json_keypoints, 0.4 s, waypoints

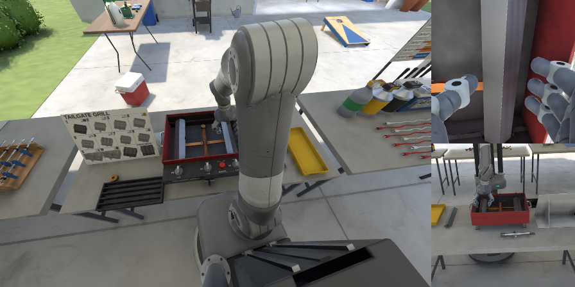R 503 -68 149, -3 -17 -99, -13 -98 17, 68, tips 0 -47 176, 30 44 178, 0 44 178, -30 44 178. Base. Head -15 55. Camera 10 138 773, 55 -15 -82, -26 -97 0
{"arm": {"points": [505.9, -48.5, 267.6, 508.4, -25.6, 142.0, 497.2, -111.2, 156.7], "thumb": [0.0, -46.6, 175.7], "index": [30.3, 44.4, 178.0], "middle": [0.0, 44.3, 178.0], "ring": [-30.3, 44.4, 178.0]}, "base": [0.0, 0.0, 0.000], "head": [-0.263, 0.960]}

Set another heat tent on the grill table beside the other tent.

{"arm": {"points": [505.0, -48.2, 238.5, 507.8, -25.1, 112.8, 496.6, -111.1, 127.5], "thumb": [0.0, -46.8, 175.7], "index": [30.3, 44.7, 177.9], "middle": [0.0, 44.5, 177.9], "ring": [-30.3, 44.5, 177.9]}, "head": [-0.265, 0.959]}
